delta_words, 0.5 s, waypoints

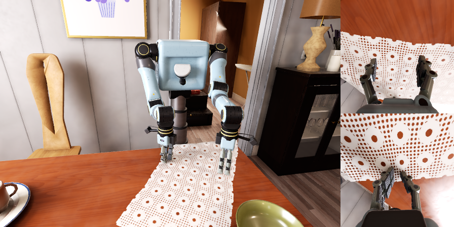R -13 517 690, 1 100 2, -42 2 -91, 17. L 236 486 616, 0 100 0, -30 0 -95, 94. Camera 527, 1 38 92, 100 -2 0

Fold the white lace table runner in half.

R down 2 away 1 tipaway 0 close 9 L right 0
